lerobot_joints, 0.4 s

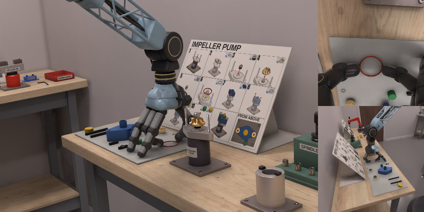R joints 63 78 56 99 99 -56 14, 665 -271 864, -2 0 -100, -96 -27 2, 42, tips 0 -34 158, 30 112 167, 0 32 161, -30 111 168. Torso joints 681. Base. Camera 226 -1652 1334, 28 93 -24, 95 -31 -8
{"j1.pos": 62.7, "j2.pos": 78.1, "j3.pos": 55.9, "j4.pos": 98.8, "j5.pos": 98.6, "j6.pos": -55.9, "j7.pos": 13.9, "grip.pos": 28, "thumb_x.pos": 0.0, "thumb_y.pos": -33.8, "thumb_z.pos": 158.4, "index_x.pos": 30.3, "index_y.pos": 112.2, "index_z.pos": 167.3, "middle_x.pos": 0.0, "middle_y.pos": 31.7, "middle_z.pos": 160.7, "ring_x.pos": -30.3, "ring_y.pos": 110.5, "ring_z.pos": 167.7, "t1.pos": 681.1, "forward.pos": 0.0, "left.pos": 0.0, "turn_left.pos": 0.0}

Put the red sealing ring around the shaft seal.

{"j1.pos": 63.5, "j2.pos": 77.0, "j3.pos": 56.8, "j4.pos": 99.9, "j5.pos": 99.1, "j6.pos": -55.6, "j7.pos": 13.9, "grip.pos": 18, "thumb_x.pos": 0.0, "thumb_y.pos": -29.3, "thumb_z.pos": 157.3, "index_x.pos": 30.3, "index_y.pos": 111.6, "index_z.pos": 167.3, "middle_x.pos": 0.0, "middle_y.pos": 25.4, "middle_z.pos": 158.5, "ring_x.pos": -30.3, "ring_y.pos": 100.9, "ring_z.pos": 173.5, "t1.pos": 681.0, "forward.pos": 0.0, "left.pos": 0.0, "turn_left.pos": 0.0}
